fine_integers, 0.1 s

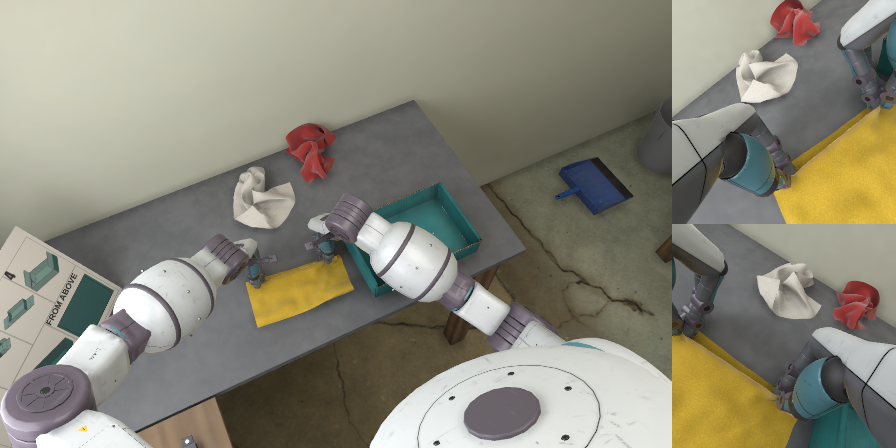R 710 -133 766, -24 10 -97, 97 -7 -24, 0, tips 20 54 153, 30 63 155, 6 62 155. L 746 48 765, -26 0 -97, -91 33 24, 0, tips 18 -51 153, 31 -62 155, 6 -64 156. Base. Camera 112 144 2007, 46 -24 -85, -51 -86 -4
70954,-13252,76641,-21359,-19609,1545,0,1966,5372,15258,2993,6314,15497,562,6150,15503,74595,4785,76549,16854,-23861,-2171,0,1795,-5134,15345,3078,-6175,15469,609,-6424,15562,0,0,0

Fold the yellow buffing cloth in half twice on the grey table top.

71437,-13378,76766,-21457,-19713,1360,0,2170,5320,15209,3006,6567,15548,564,6348,15402,75133,4673,76702,16878,-23998,-2055,0,2150,-5326,15246,2977,-6278,15421,606,-6423,15411,-10,1,0
